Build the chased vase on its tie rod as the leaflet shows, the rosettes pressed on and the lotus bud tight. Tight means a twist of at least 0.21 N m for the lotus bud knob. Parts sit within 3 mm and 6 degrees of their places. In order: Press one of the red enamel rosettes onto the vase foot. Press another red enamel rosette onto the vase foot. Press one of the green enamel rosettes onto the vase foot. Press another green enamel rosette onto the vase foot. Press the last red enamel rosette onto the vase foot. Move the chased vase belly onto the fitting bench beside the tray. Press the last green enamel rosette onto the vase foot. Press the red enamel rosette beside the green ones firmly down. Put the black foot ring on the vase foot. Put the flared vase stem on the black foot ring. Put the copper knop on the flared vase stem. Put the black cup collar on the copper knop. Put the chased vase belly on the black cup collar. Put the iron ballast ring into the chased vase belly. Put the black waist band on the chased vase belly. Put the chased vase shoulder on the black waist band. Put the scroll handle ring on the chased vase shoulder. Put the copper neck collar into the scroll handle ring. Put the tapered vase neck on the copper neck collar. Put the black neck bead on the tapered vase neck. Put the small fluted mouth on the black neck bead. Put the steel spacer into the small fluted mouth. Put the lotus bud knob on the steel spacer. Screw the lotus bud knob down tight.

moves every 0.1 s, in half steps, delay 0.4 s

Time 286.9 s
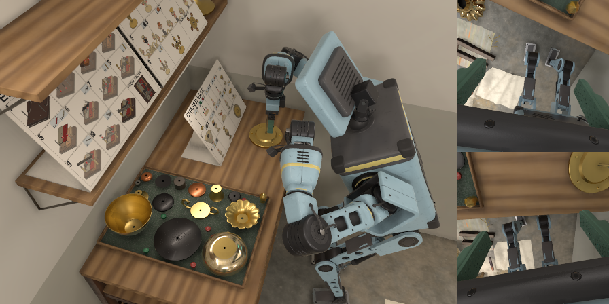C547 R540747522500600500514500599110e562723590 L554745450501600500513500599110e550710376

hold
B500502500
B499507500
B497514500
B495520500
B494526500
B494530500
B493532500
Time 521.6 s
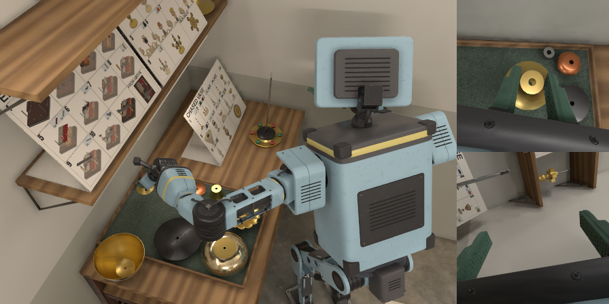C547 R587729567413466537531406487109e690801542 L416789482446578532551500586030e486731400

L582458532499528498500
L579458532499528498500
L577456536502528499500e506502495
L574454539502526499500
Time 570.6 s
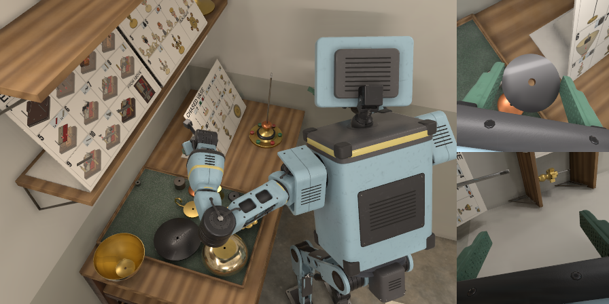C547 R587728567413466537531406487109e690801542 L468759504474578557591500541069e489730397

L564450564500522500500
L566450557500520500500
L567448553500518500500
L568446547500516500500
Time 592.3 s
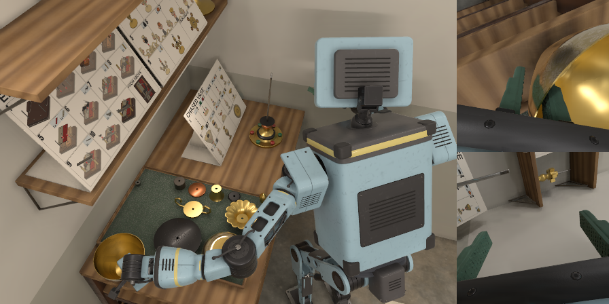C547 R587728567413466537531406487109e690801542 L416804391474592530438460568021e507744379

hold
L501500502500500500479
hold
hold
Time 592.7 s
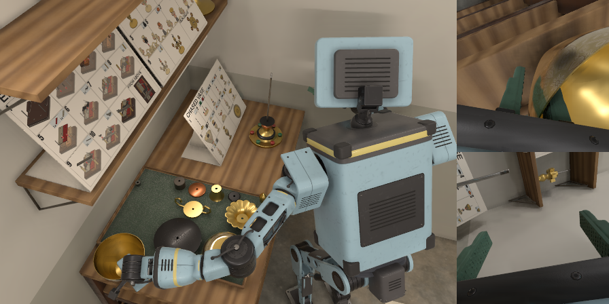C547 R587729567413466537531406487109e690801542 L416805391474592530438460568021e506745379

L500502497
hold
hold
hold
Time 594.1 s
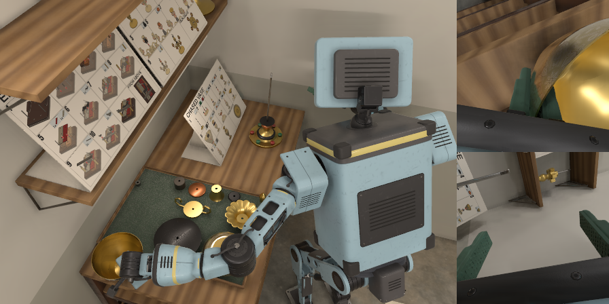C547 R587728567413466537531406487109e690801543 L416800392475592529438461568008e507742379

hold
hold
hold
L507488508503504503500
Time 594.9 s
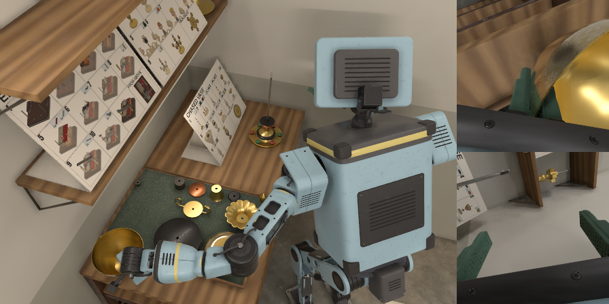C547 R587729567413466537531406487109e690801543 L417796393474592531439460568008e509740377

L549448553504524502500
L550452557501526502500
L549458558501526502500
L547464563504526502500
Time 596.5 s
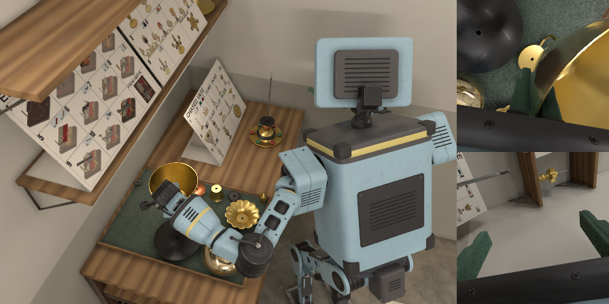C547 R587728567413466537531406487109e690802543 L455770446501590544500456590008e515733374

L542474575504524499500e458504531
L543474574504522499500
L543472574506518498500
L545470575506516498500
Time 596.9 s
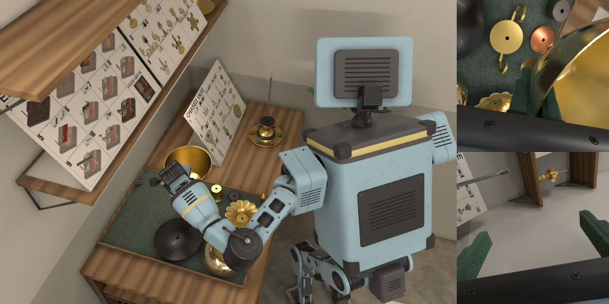C547 R587729567413466537531406487109e690801542 L464766463510589545519454587008e507732379

L543472574506514498500
L543470574506516498500
L545468572506516498500e453510555
L545468572506516498500
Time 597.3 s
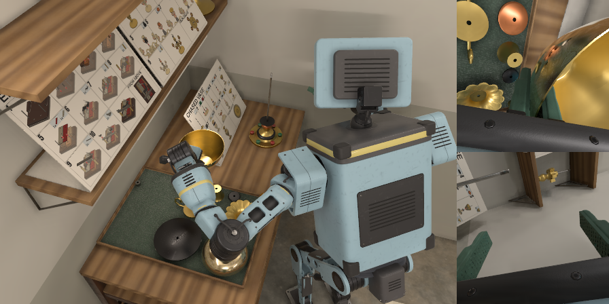C547 R587728567413466537531406487109e689802543 L473761479517588545530452582008e497732387

L544466571506516498500
L544464571507516496500
L544464568507516496500
L543462564506516498500
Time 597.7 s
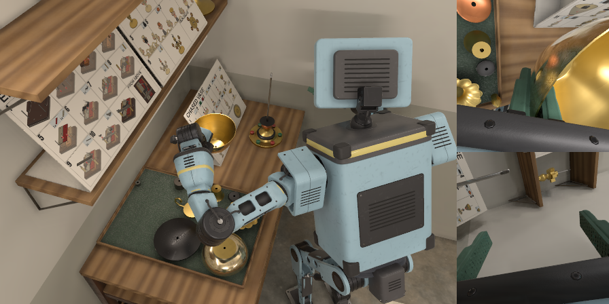C547 R587729567413466537531406487109e689802543 L482756493523587545538450578008e490732396

L543460561506514498500
L543456558506514498500
L545452554506514498500e477504589
L542446548504510499500
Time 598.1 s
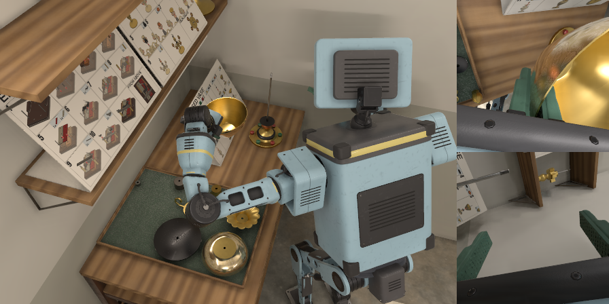C547 R587728567413466537531406487109e689802543 L492747510531585544547447570008e477735417

Re502498499 L541440544502506499500e490490591
L539432538500504500500
L539424535500502500500
L539426535500502500500
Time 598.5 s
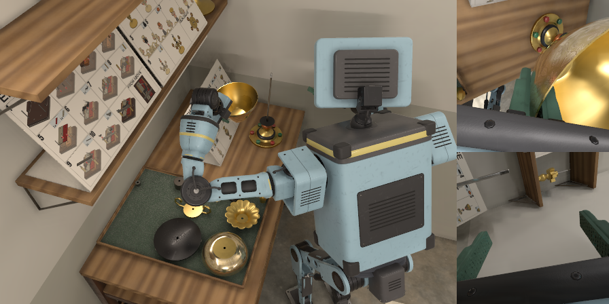C547 R587728567413466537531406487109e690801543 L501737521535583543553445564008e472737437

L539430538501502502500
L541438541498502501500e521456575
L545448545497500503500e526446565
L548452551494498505500e533436559
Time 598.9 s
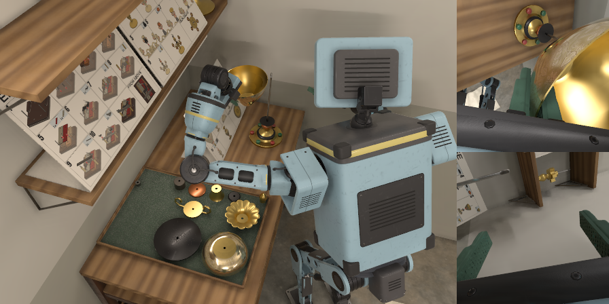C547 R587729567413466537531406487109e690802543 L510722529535585540555447564008e472732458

L550456554492496507500e538432555
L553468557495496507500e541438549
L553484560497496505500e541450547
L542502557495494504500
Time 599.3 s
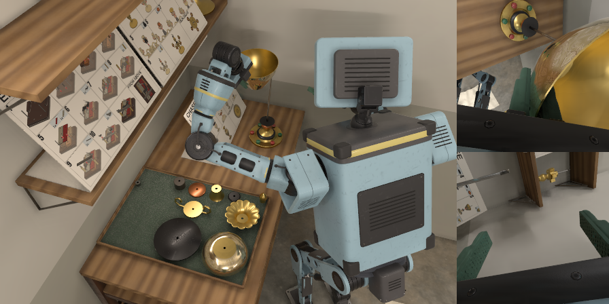C547 R587729567413466537531406487109e689802543 L519711540532587537557451566008e478720474

L534506548497496503500
L525512534498496501500
L517510522
L508504512
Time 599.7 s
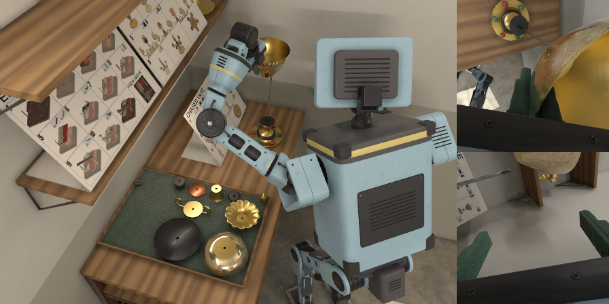C547 R587729567413466537531406487109e689802543 L530707552526591533557458571008e487709485

L503500503500500500500
L500498500502500499500
hold
L499496498
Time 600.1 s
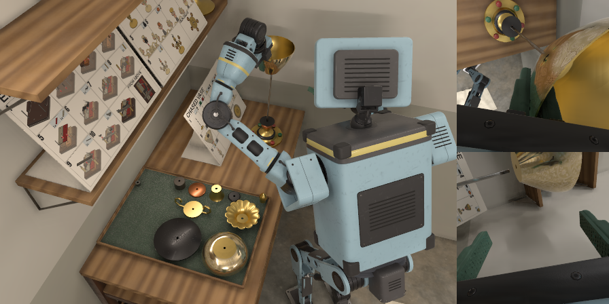C547 R587729567413466537531406487109e689802543 L534709558524592532556460573008e490709490

hold
hold
hold
L500496500
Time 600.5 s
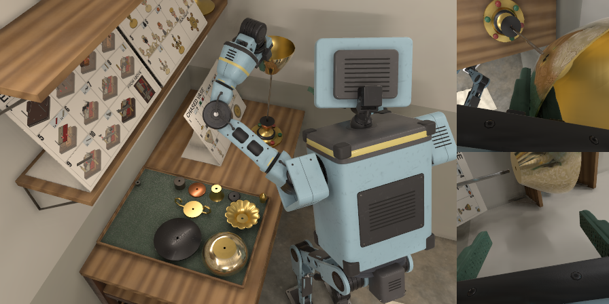C547 R587729567413466537531406487109e689802543 L534710558525592532556460573008e490709490

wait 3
L502500499
L504504499500500497500
L504506499
L504506499
L503506500
L503506500
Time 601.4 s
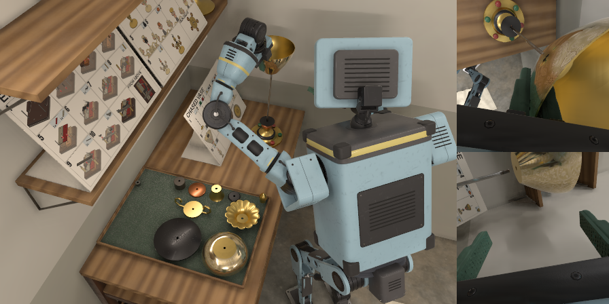C547 R587729567413466537531406487109e689802543 L534710558525592532556460573008e490709490

L502504499
L502500499
hold
hold
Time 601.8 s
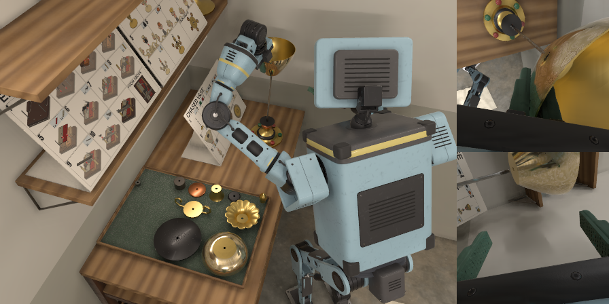C547 R587729567413466537531406487109e689802543 L534712558525592531556460573008e490710490

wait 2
L498498501
hold
L498500501
L501500502
L500502500
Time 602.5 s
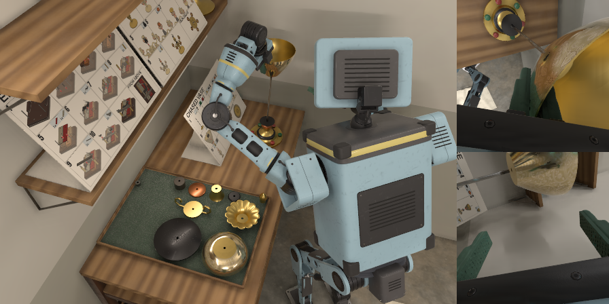C547 R587729567413466537531406487109e689802543 L535712558525592531556460573008e490711490

hold
L500500500
L500500500
L500502500
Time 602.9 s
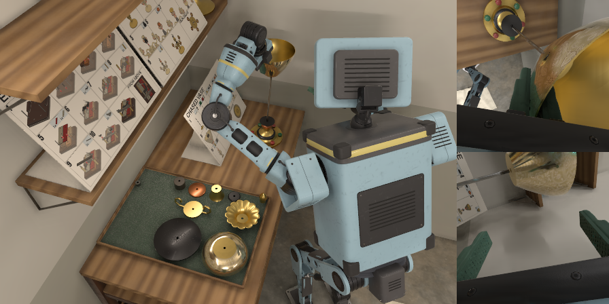C547 R587729567413466537531406487109e689802543 L535713558525592531556460573008e489711490

hold
L502500499
L502502499
L500502500
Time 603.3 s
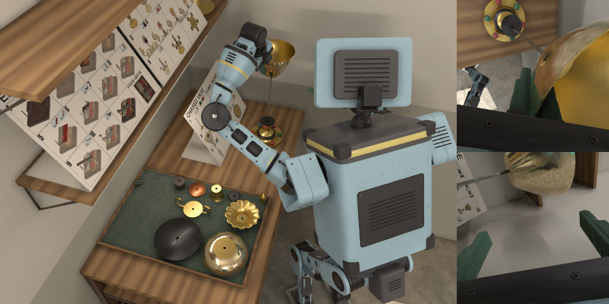C547 R587729567413466537531406487109e689802543 L534714558525592531556460573008e489711490

L498502501
L500504500
L500506500
L500506500
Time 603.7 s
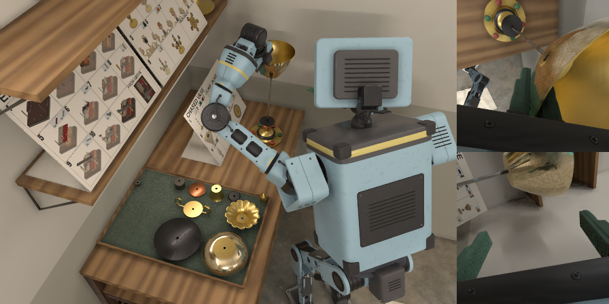C547 R587729567413466537531406487109e689802543 L535715558525592531556460573008e489712490

L500508500
L500508500e493500492
L500508500
hold
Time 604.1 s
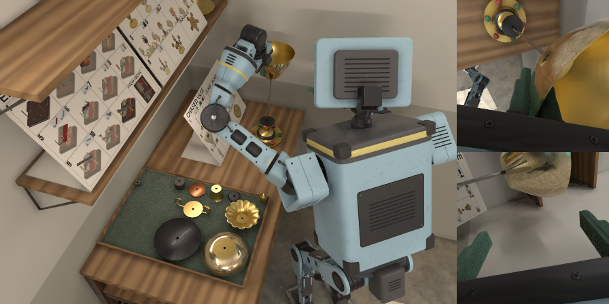C547 R587729567413466537531406487109e689802543 L534716558525592531556460573008e488713489

L500502500
hold
hold
L500500500
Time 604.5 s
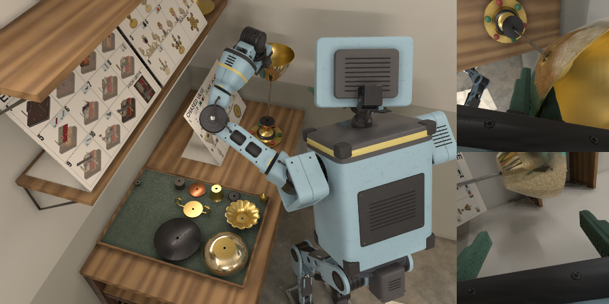C547 R587728567413466536532406487109e690801542 L534718558525592531556460573008e487713488

L500504500
L500512500
L500518500
L500526500
L500530500
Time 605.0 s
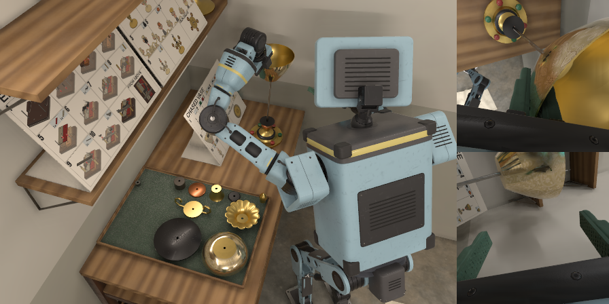C547 R587729567413466537531406487109e690801542 L534719558525592531556460573008e487714488

L500534500
L498534501
L498534501
L500532500
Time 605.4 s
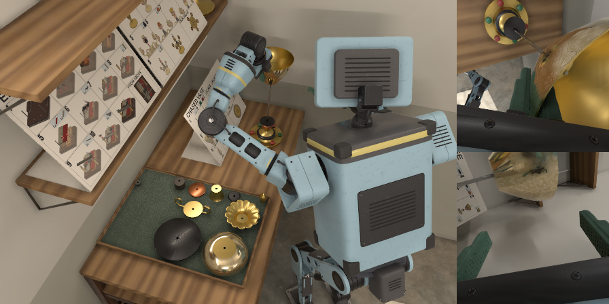C547 R587729567413466537531406487109e690801542 L534724558525592531556460573008e485717487

L500534500
L500534500
L500534500
L500534500
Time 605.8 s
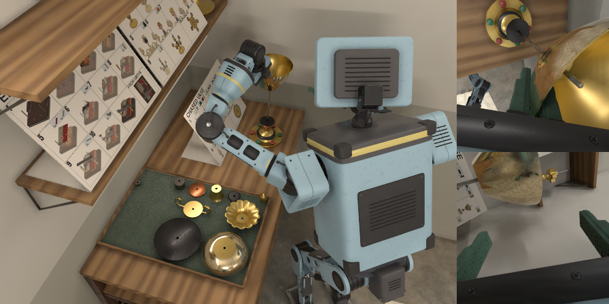C547 R587728567413466537531406487109e690801542 L534732558525592531556460573008e483722486

L498532501
L498532501
L500534500
L500536500
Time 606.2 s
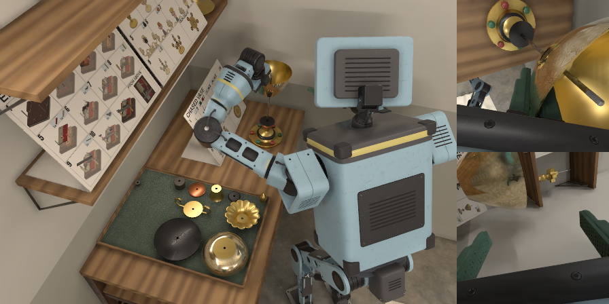C547 R587729567413466537531406487109e690801542 L534740558525592531556460573008e482726485

L500534500
L498532501
L500534500
L501534502
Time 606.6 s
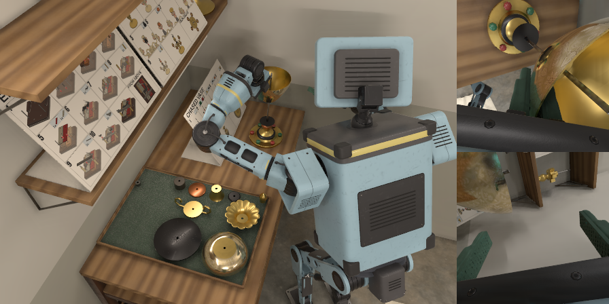C547 R587729567413466537531406487109e690801542 L534748558525592531556460573008e480730483

L498534501
L498534501
L498534501
L501532502
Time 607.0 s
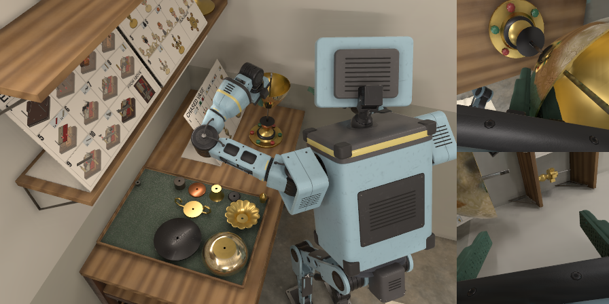C547 R587729567413466537531406487109e690801542 L534756558525592531556460573008e479734482

L500534500
L498534501
L498534501
L498534501
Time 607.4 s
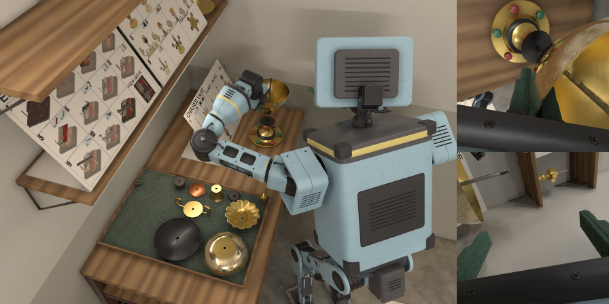C547 R587728567413466537531406487109e690801542 L534764558526592531556460573008e478738481

L501530502
L500526500
L498520501
L498514501
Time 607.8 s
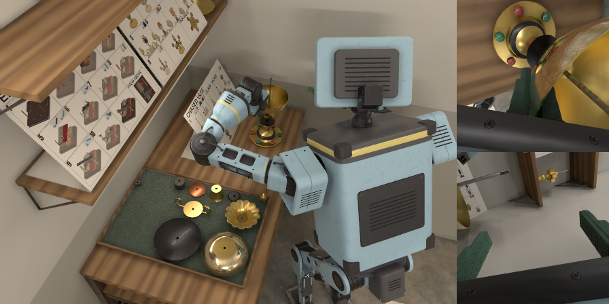C547 R587729567413466537531406487109e690801542 L534771558526592531556460573008e478740480

L500506503
hold
hold
hold
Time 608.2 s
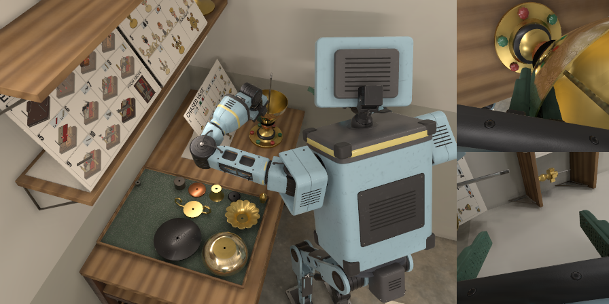C547 R587729567413466537531406487109e690801542 L534778558525592531556460573008e478744479

hold
hold
L500500500
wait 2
L498498501
L498500501
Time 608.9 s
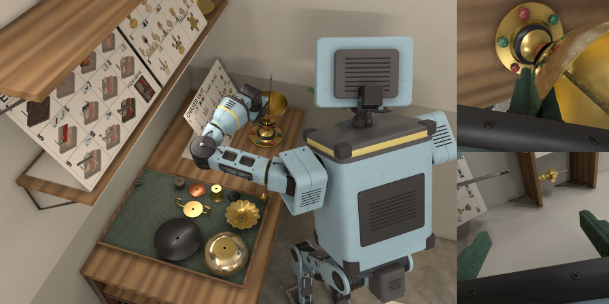C547 R587729567413466537531406487109e690801542 L534779558526592531556460573008e478744479

hold
L501500502
L501500502
hold
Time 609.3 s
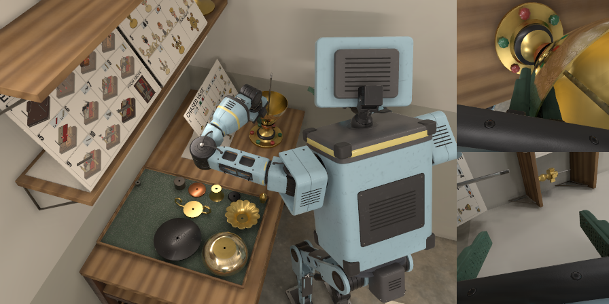C547 R587729567413466537531406487109e690801542 L534779558526592531556460573008e478744479

L498500501
hold
hold
hold
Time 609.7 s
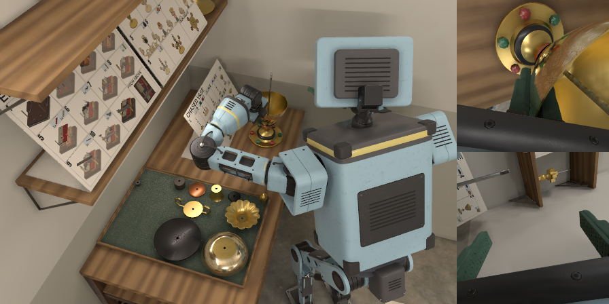C547 R587729567413466537531406487109e690801542 L534780558525592531556460573008e478744479

L501500502
hold
L498502501
L498502501
hold
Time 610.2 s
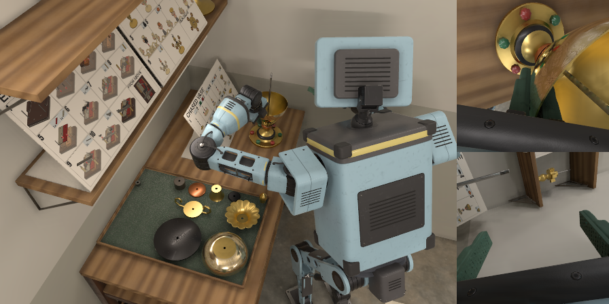C547 R587728567413466537531406487109e690801542 L534780558526592531556460573008e478744479

hold
hold
L500504503
hold
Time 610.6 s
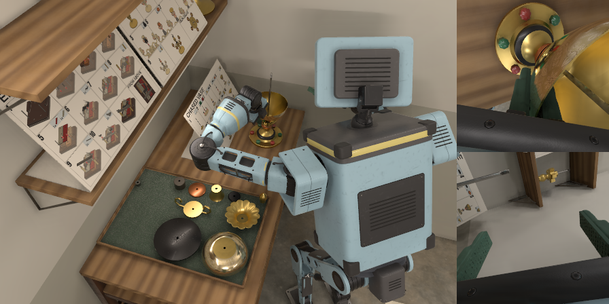C547 R587728567413466537531406487109e690801542 L534780558526591531556459572008e478745478

L500502503
hold
hold
L500498500502500499500
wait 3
L501500502500500500515
L501500502500500500514
hold
hold
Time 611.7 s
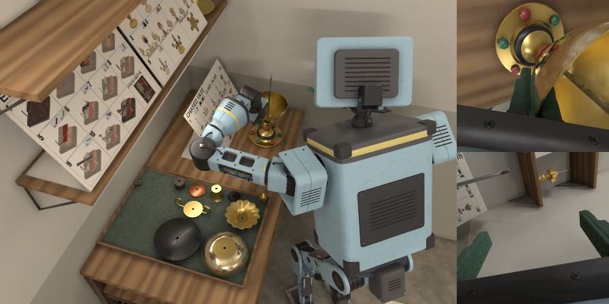C547 R587729567413466537531406487109e690801542 L534780558526591531556459572008e477745478

L497498497
L496490495
L493476492500498503500
L490460485
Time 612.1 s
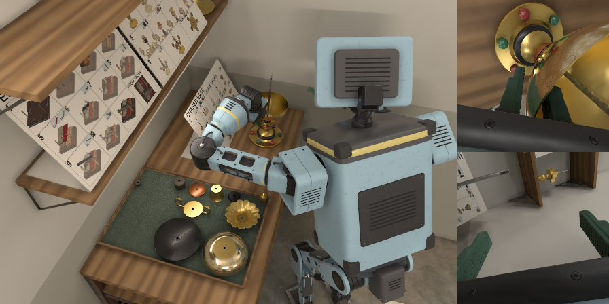C547 R587728567413466537531406487109e690801542 L534780558526591531556459572022e478745479

L486444481500500500500
L483428478
L480432475500502503503
L476456470501506507500
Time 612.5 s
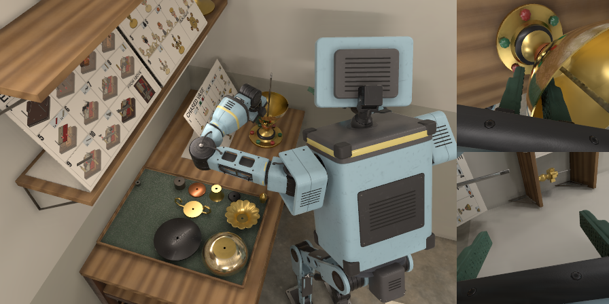C547 R587729567413466537531406487109e690801542 L533777557525592531556460573022e477744478

L467480462501508510504
L458496452502512514500
L451500442503514519504
L449502436503514519500e485492425
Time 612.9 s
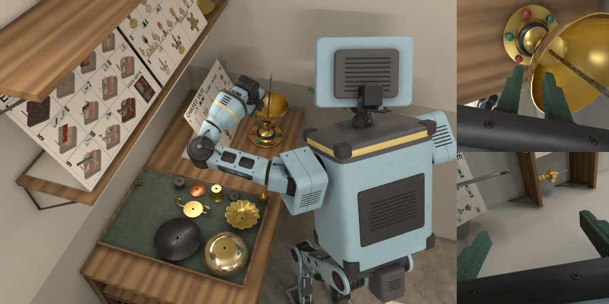C547 R587728567413466536531406487109e690801542 L529762551523592532558461571025e476738473

L445502434502514517503
L441502432502516517500
L439504434503516519504
L442504440503512519500
